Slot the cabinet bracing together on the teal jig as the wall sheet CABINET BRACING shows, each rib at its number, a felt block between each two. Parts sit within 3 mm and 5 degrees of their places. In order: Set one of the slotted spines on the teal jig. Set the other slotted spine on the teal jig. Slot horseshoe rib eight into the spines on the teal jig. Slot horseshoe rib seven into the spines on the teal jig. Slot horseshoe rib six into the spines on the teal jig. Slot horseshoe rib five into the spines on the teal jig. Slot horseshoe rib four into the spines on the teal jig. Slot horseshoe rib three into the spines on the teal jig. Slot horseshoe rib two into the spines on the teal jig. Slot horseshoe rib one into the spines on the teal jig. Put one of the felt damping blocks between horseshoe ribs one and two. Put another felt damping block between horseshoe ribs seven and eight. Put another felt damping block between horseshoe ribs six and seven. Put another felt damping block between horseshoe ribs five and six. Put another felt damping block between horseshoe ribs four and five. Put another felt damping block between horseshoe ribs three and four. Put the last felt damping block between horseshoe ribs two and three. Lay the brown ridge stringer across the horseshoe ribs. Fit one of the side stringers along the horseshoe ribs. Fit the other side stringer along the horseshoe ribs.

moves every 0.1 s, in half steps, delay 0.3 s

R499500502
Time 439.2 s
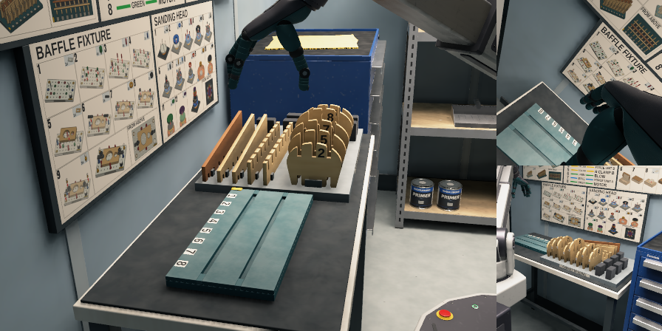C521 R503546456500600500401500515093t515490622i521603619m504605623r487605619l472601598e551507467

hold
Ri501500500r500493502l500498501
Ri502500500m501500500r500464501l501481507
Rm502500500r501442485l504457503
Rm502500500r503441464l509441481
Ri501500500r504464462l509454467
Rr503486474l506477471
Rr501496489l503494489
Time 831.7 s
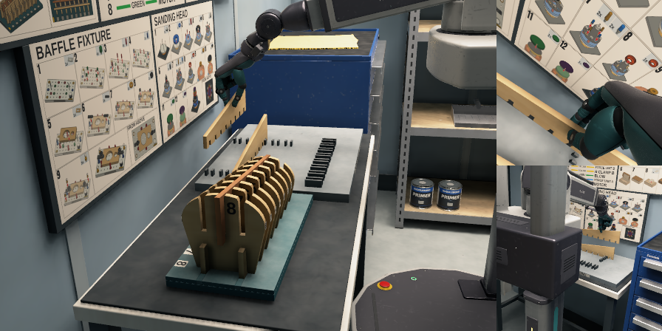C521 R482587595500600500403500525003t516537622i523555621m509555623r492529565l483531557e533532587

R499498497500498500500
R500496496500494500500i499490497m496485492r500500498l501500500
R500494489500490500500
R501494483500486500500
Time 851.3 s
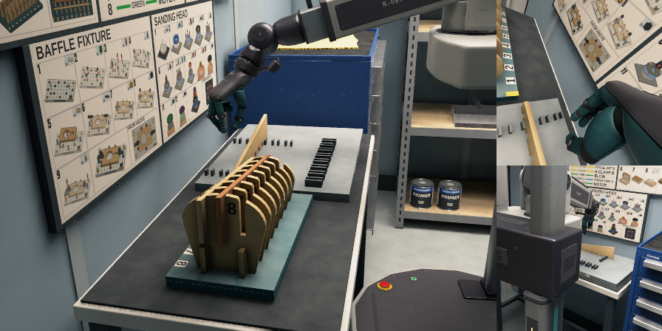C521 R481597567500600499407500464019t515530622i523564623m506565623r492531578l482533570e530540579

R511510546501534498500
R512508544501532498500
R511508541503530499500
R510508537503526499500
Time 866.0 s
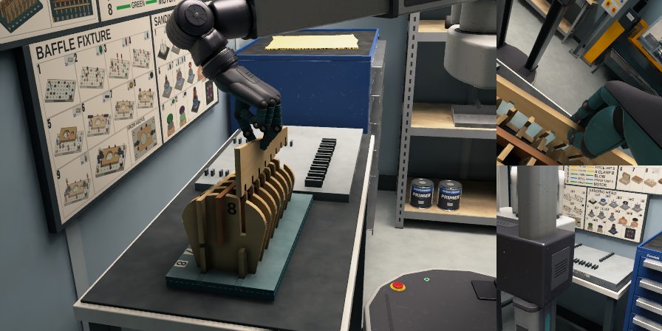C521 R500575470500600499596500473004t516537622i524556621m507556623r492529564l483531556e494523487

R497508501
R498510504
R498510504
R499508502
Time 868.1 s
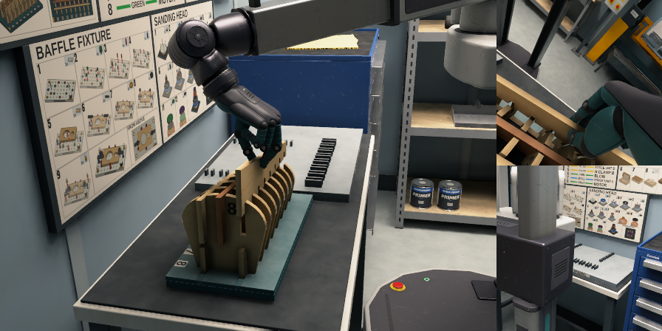C521 R499583469498600500597502474004t516537622i524556621m507556623r492529564l483531556e494530485

hold
hold
hold
R499500502
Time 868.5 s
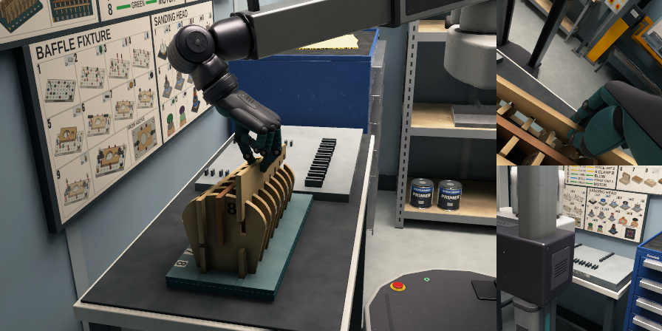C521 R499585469499600501597501474004t516537622i524556621m507556623r492529564l483531556e493532485

R499502502
R499506502502500501500
R500508500
R500508500
R499508502
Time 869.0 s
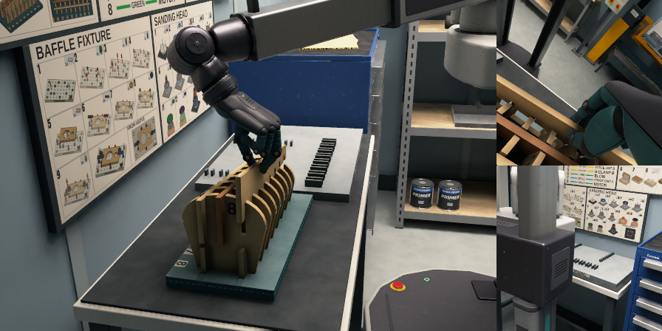C521 R499586469499600501597501474004t516537622i524556621m507556623r492529564l483531556e493532485

R497508503
R497506503
R499506502503500499500
R500508500
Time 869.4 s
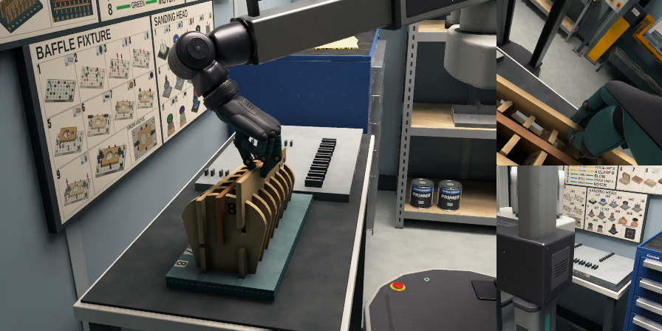C521 R499588469499600502597502474004t516537622i524556621m507556623r492529564l483531556e493534484

R500506500
R499504502
Rt504523490m499490496
hold
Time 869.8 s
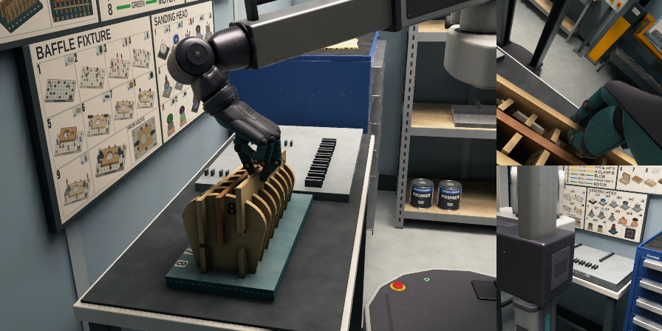C521 R499590469499600503597501474004t516537622i524556621m507556623r492529564l483531556e493536484

hold
R498502504
R498504504
R499504502
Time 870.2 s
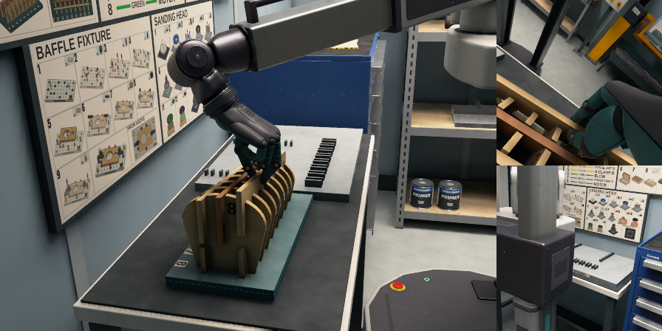C521 R499590469499600503597501474004t516537622i524556621m507556623r492529564l483531556e493536484

R499504502501500498500
R499504502
R499504502
R499506502
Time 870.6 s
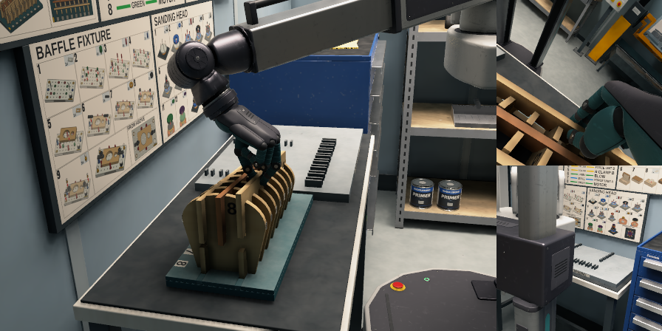C521 R499591469499600503597501474004t516537622i524556621m507556623r492529564l483531556e493537484

R499506502i498493498m498489495
R499504502
R499504502
hold
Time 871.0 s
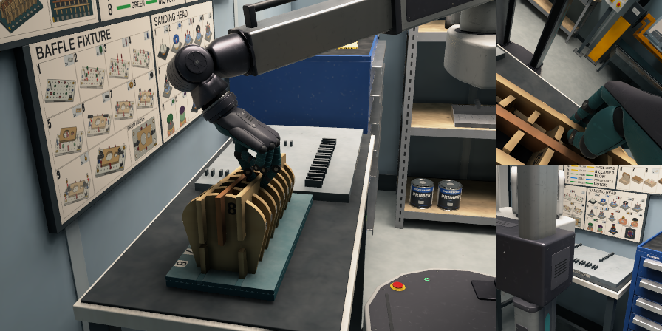C521 R499593469500600503597501474004t516537622i524556621m507556623r492529564l483531556e493539484

Rt504522490i499492497m500490495
hold
hold
R501498503t502511496i499496499m499495498
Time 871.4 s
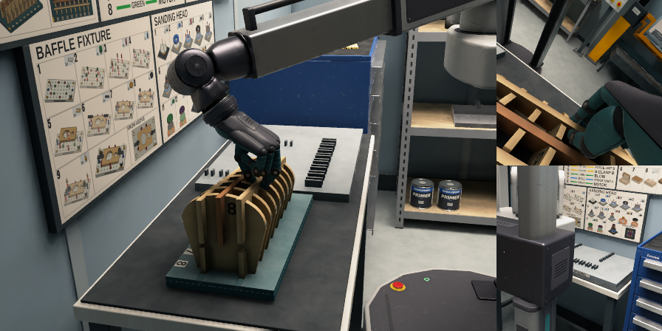C521 R499594469500600503597501474004t516537622i523556622m505556624r492529564l483531556e493539483

R501496503t499500500i499500500m499500500r500500499
R502496501t500499500r500500499
Ri500501500m500501500r499500500
Rt500500499r499500500
